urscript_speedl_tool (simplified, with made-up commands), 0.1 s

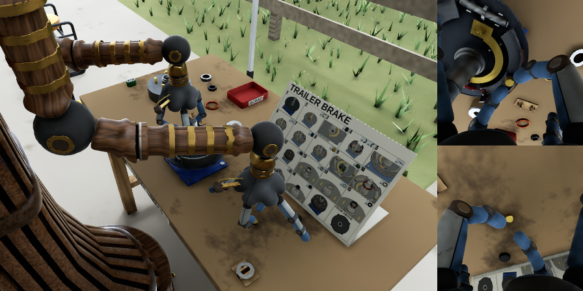R 108 761 563, 0 100 0, 56 0 83, 26, tips 0 -23 163, 146 0 158, 0 23 163, -146 0 158. L -118 695 870, 0 100 0, -96 0 -27, 21, tips 0 21 162, 131 0 169, 0 -19 162, -133 0 168. Base. Camera 797, 0 66 75, 100 0 0

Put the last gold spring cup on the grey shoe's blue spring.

right: speedl(in_tool([0.000, 0.000, 0.000, 0.00, 0.00, 0.00]), a=5)
right: rq_move(222)
right: set_thumb([0.000, 0.000, 0.000])
right: set_index([0.000, 0.000, 0.000])
right: set_middle([0.000, 0.000, 0.000])
right: set_ring([0.000, 0.000, 0.000])
left: speedl(in_tool([0.000, 0.000, 0.000, 0.00, 0.00, 0.00]), a=5)
left: rq_move(226)
left: set_thumb([0.000, -0.015, -0.001])
left: set_index([0.000, 0.000, 0.000])
left: set_middle([0.000, 0.000, 0.000])
left: set_ring([0.000, 0.000, 0.000])
set_base([0.000, 0.000, 0.00])
